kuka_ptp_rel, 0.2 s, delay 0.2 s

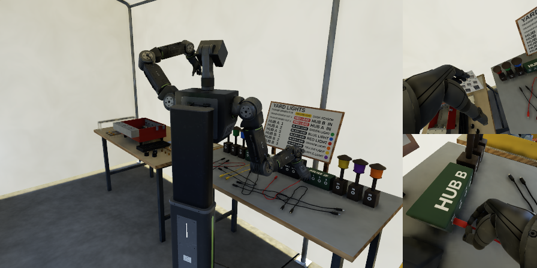R joints 6 9 18 88 -14 -80 112, 461 -436 859, 51 9 -85, -43 -84 -34, 0, tips 13 30 90, 16 45 91, 6 38 53, -9 36 47, -19 35 42. L joints -8 131 34 97 117 -70 29, 476 307 1447, 0 0 -100, -100 0 0, 81, tips 13 10 103, 18 -89 104, 3 -90 105, -11 -90 102, -24 -88 86. Torso joints 870. Base. Camera -1125 -606 1570, 84 46 -28, 48 -88 0

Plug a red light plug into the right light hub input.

R: PTP_REL {A1 -0.11, A2 -0.04, A3 0.02, A4 0.22, A5 -0.01, A6 -0.06, A7 -0.02}
R: GRIP(0.2)
L: PTP_REL {A1 0.18, A2 -0.13, A3 -0.04, A4 0.13, A5 -0.04, A6 -0.07, A7 0.02}
